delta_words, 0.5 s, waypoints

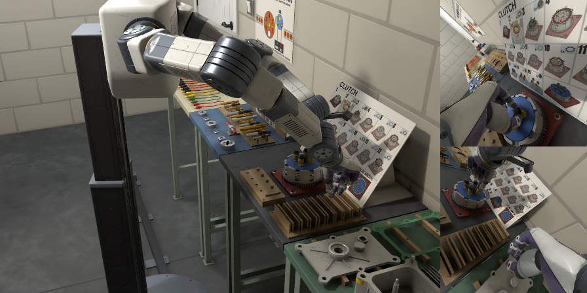R 292 725 1112, 0 100 0, 72 0 69, 10, tips 15 34 124, 23 59 125, 6 59 126, -10 40 66, -21 39 59. L 283 767 1415, 1 100 0, -6 0 -100, 5, tips 15 -32 124, 15 -60 126, 6 -44 74, -10 -40 66, -21 -39 59. Base. Camera 1746, -1 46 89, 100 2 0

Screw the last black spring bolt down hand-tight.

R right 0t501500500r500500500l501500499 L right 0 tipaway 1 cw 13 close 5t502486496i503515495m500500498r500500498l500500498 B500500500
